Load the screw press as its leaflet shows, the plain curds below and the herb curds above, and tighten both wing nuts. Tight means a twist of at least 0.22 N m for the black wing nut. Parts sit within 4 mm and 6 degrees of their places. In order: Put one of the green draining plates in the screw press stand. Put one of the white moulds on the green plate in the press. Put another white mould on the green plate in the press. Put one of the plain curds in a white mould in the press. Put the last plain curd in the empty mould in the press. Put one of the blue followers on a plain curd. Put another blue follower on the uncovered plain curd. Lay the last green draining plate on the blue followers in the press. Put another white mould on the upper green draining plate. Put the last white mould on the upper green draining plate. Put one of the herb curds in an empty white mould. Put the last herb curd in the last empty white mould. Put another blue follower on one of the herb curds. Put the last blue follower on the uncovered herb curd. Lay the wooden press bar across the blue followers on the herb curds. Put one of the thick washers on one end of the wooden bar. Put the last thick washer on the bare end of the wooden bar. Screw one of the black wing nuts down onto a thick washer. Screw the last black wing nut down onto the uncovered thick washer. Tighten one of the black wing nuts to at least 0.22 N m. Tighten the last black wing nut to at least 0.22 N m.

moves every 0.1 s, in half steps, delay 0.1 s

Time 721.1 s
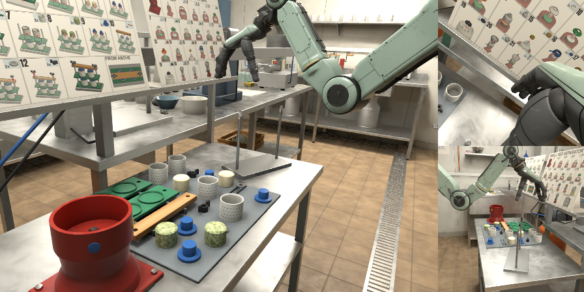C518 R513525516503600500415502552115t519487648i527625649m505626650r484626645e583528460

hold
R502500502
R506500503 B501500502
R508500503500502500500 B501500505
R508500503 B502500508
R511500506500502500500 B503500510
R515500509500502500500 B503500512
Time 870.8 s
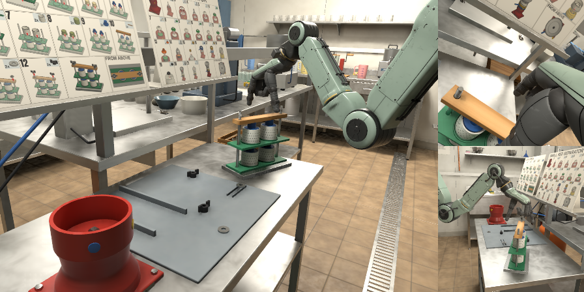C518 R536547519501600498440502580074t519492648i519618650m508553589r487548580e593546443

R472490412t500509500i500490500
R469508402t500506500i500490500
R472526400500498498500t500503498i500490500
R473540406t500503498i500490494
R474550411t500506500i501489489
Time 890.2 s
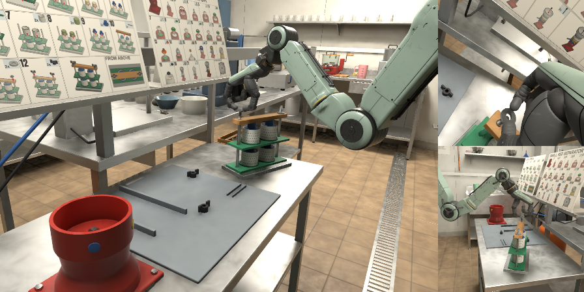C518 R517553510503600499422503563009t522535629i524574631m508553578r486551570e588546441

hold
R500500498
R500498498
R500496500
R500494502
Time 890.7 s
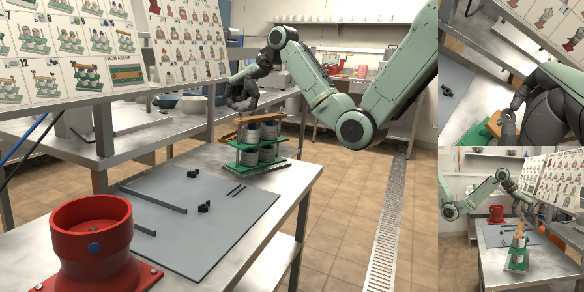C518 R517552510503600499422503563009t522535629i524574631m508553578r486551570e588546441

R502498502
R502502500
R500504500
R500504500
R500506500
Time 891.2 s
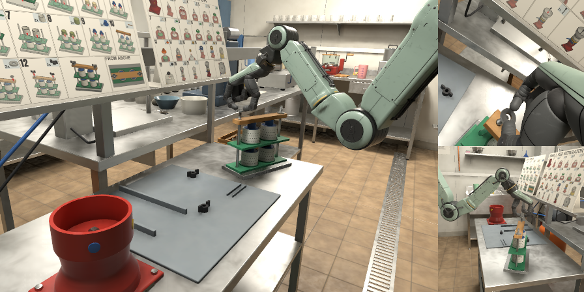C518 R517553510503600500422503563009t522535629i524574631m508553578r486551570e588546441

R500510500
R500512500
R500510500t499502498i501496498
R500508500t499501498m500500501r500500501
R500508500m500500502r500499502
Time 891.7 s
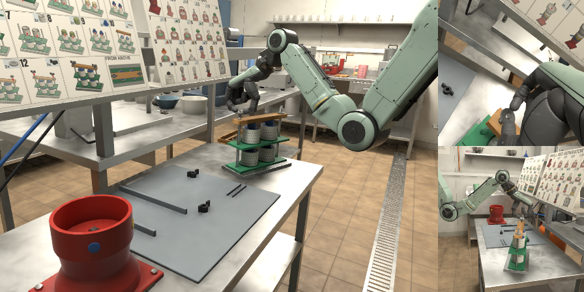C518 R517555510503600499422503562010t522535629i524574631m508553578r486551570e589546440

R500508500m500499503
R500508500r500499502
R500508500
R500508500
R500508500
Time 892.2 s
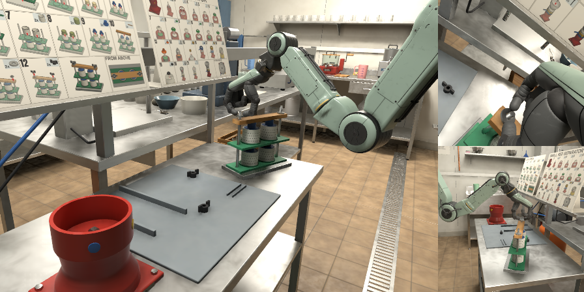C518 R517558510503600499422503563009t522534629i524574631m508552581r486549572e590547439

R500508500
R500506500
hold
hold
Rt500501499i500497498m500500501
R500502500500498500500t500501500i500498499
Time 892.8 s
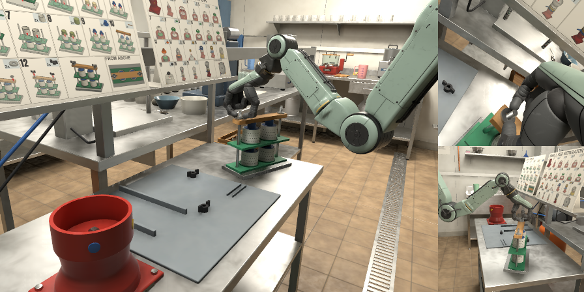C518 R517559510503600500422503563009t522534629i524574631m508552581r486549572e590547439

Rt500499500i500501500m500500499
Rm500500499
hold
R500496500t500497500i499506500m500500503r500499503
R500484500t500493501i499509500m500500506r500499505
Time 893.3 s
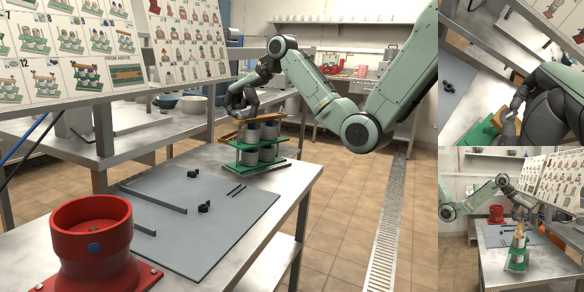C518 R517559510503600500421503562011t522533629i524575631m508552581r486549573e590547439

R500474500t500492501i499509499m500500506r500499505
R500470500t500496499m500500505r500500504
R500474500t500500499
R500486500t500502499
R500496500500500500500m500500501r500500501
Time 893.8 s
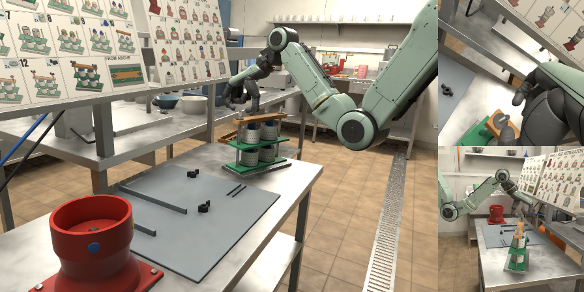C518 R517553510503600500421502562023t522526628i523585630m508552589r486548579e588546441

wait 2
Ri499501501
Rt501498505i499505507
Rt501488515i497517516
Rt502474520i497530517
Rt498466513i498532509
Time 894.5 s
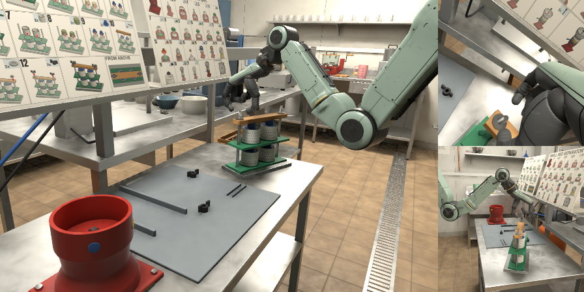C518 R517553510503600500421502562054t523508647i519612649m508552589r486548580e588546441

Rt498473504
Rt497486499i501508499
Rt498495499
hold
R500496498t499501500i500498500
R498482489500502500500t500505501i500495501
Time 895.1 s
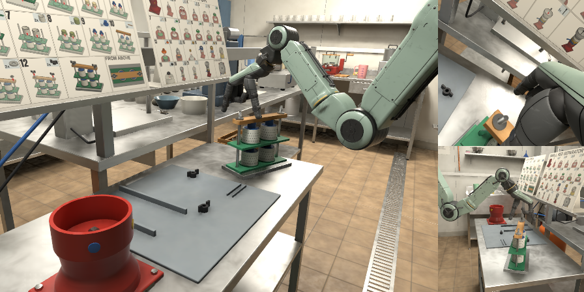C518 R517552510503600500421502562080t520488648i520622649m508552589r486548580e588546441

R492468476t500508501i500493501
R482472450500506500500t500510501i500494500
R472488426500508500500t500510500i500496498
R468506414500508500500t500510500
R468518412500510500500t500510500i500500498
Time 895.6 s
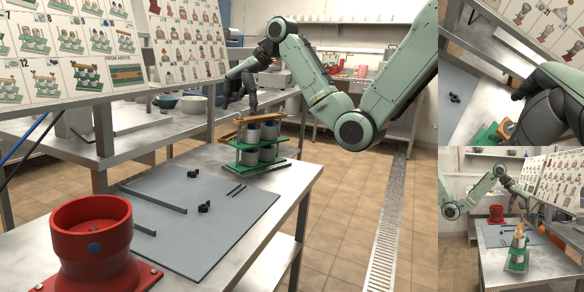C518 R512548495502600500425502566058t520503649i520608651m508552590r486548580e585547434

R469532416500510500500t500510500i500497499
R469542418498510500500t500510500i500493500
R472550421498510500500t500510500i500490500
R472554422500510500500t500509500i500490500
R472556426500510500500t500509500i500489500
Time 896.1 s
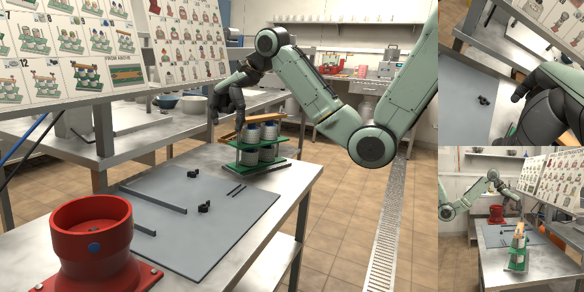C518 R503560472503600500433502574038t520518649i520599650m508552590r486548580e590552420

R471556428500508500500t500508500i500489500
R473560427500508500500t500508500i500489500
R475562427500510502500t500500499i500498500
R475564429498510502500t500505499i500494499m500500497r500500497
R474564433498510500500t500501500i500497500m500501500r501500500
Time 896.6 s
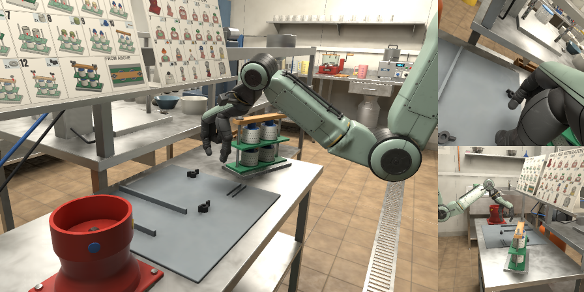C518 R497575454503600500439502579025t520526649i520588650m508552589r486548580e594554412

R478566438500508500500t500499500i500499500m500500501r500500501
R482566446500508502500t500504499i500495499m500500499r500500499
R487556466t500499500i499500500m500500501r500500501
R493542481t500503500i500497500m500500499r500500499
R497522493t500504500i500496500m500500497r500500497
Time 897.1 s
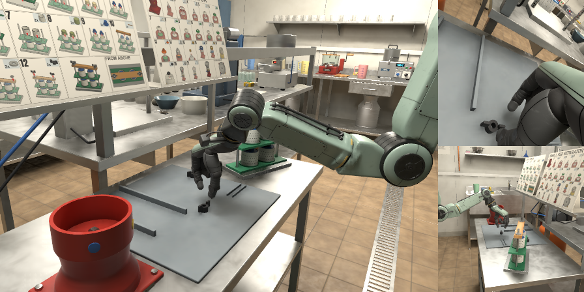C518 R491593440503600499445502583020t520528648i520584650m508552589r487548579e595554409

R500506498t500499500i499500500m500500501r500500501
R500500500500500500500t500499500i500502500r500500502
hold
R500500500
R500514500
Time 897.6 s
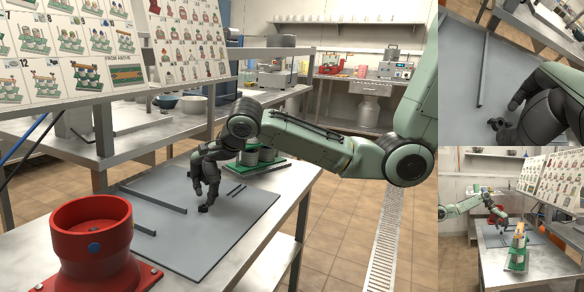C518 R491594439502600499445502583020t520529648i520584650m508552589r487548580e596554409

R500528502i500499500
R500532502t500504500i500496500
R500528500t500508500i501492500
R502518500t500510500i501490500
Rt500510500i501489500
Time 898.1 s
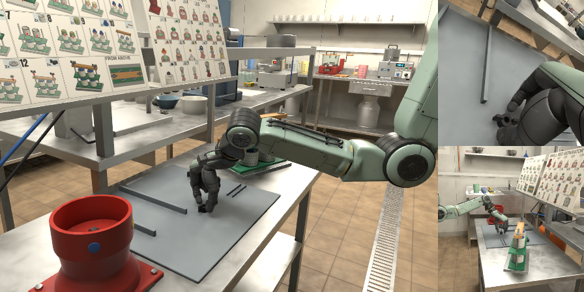C518 R491601440503600499445502583012t520534648i521578650m508552589r487548580e597554409

Rt500499500i500499500
Rt500503498i500496498m500500498r500500498
Rt501508497i501492496m500500496r500500496
Rt501511497i501490497
Rm500500496r500500496
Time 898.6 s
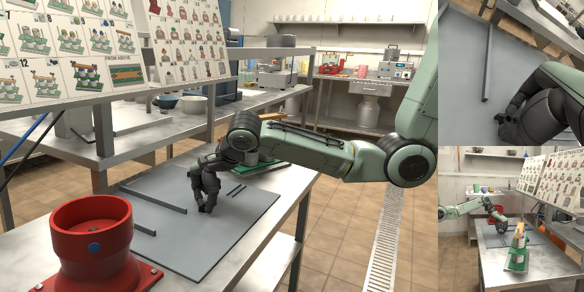C518 R491601440502600499445502583006t520537648i521574649m508552586r487548576e597554409

Rm500500496r500500497
R500496500t501511497i502490497m500500496r500500497
R505478507m500500496r500501497
R512456516500498500500
R524442536500492500500m500500496r500501497
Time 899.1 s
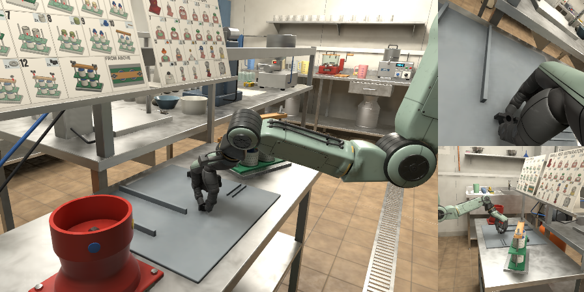C518 R492598441502600499445502583006t520538648i522574649m508553581r487549572e597554409

R540438555500488500500
R546438566500486500500m500501497r500501497
R549442571500484500500
R551446571500484498500
R551446573500486498500m500501499r499502499
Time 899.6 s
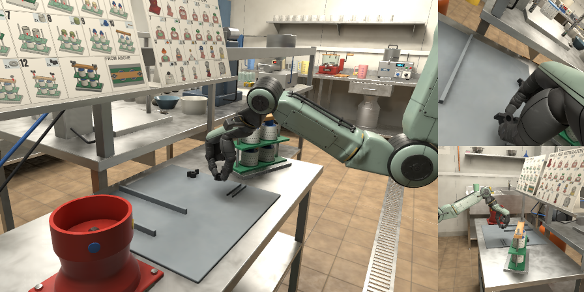C518 R504581457502600499434502575006t520538648i522574649m508553576r487550568e604555412

R553450574500486500500
R552452575500486500500
R552452575500486498500
R551448575500484498500
R547444575500484498500
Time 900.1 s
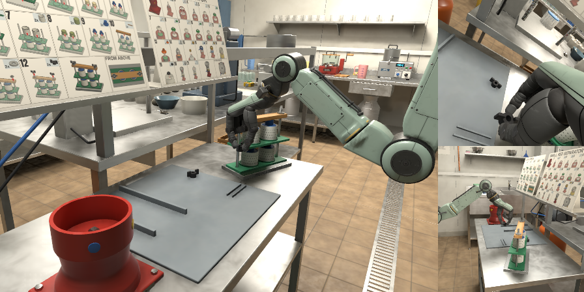C518 R519567478502600499424502565007t520538648i522574649m508554576r486552567e602554418

R545442574502486498500
R543440572500486498500
R543440572500486500500
R544444576500486500500
R546452578500486498500
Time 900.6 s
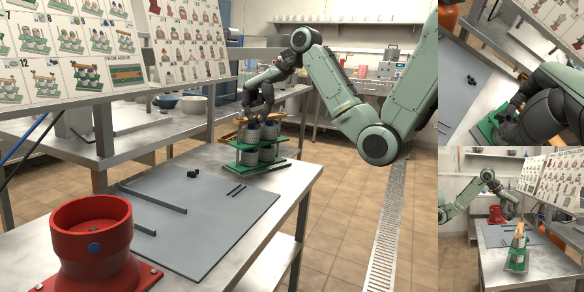C518 R531551498502600500415501553007t520538648i522574649m508554576r486552567e597550436

R549458583500486498500
R553466584500486498500
R555474584500486500500
R557482586500486500500
R555494586500486498500
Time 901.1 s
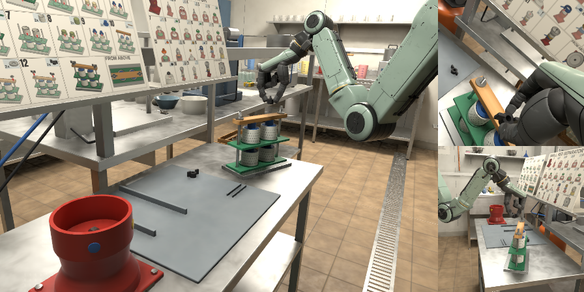C518 R547541524502600501408502539007t520538648i522574649m508554576r486552567e599541457

R550506579500488498500
R535520556500492500500
R521528530
R510518512
hold
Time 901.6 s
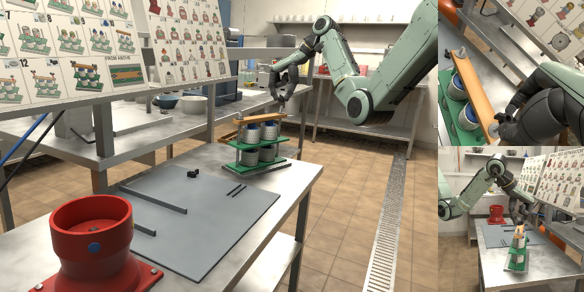C518 R556545537503600500405503532007t520538648i522574649m508554576r486552567e603537464

hold
hold
R498500500502500500500
R500502498504500503500
R503504496
